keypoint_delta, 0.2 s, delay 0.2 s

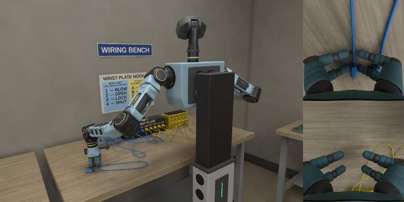R 442 459 1515, 5 100 -7, -82 0 -57, 35, tips 19 -25 110, 19 25 110, -19 25 109, -19 -25 109. L -327 580 1065, 8 100 1, 16 0 -99, 15, tips 19 15 109, 19 -16 110, -19 -16 109, -19 16 109. Base. Camera 574, -1 19 98, 100 3 0

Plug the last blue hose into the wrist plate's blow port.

R499500500504499502497500497t500500500i500500500m500501500r500499500 L500503499498500515503500487t500492500i500508500m500500501r500500501 B500500500
